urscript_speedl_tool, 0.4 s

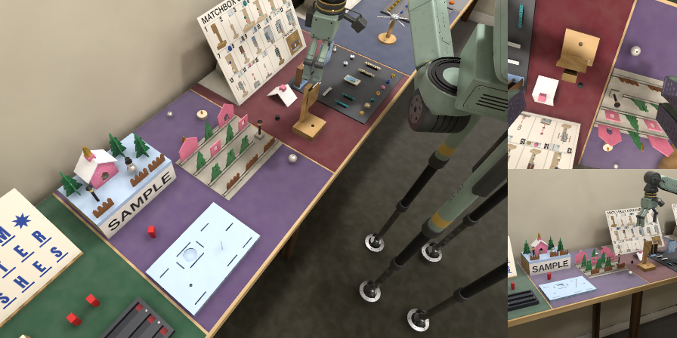R 167 551 717, 0 100 0, -38 0 -92, 120. Base. Camera 827, 0 82 58, 100 0 0

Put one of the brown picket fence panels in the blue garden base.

speedl(in_tool([0.000, 0.000, 0.000, 0.00, 0.00, 0.00]), a=5)
rq_move(0)
set_base([0.037, 0.102, -0.146])
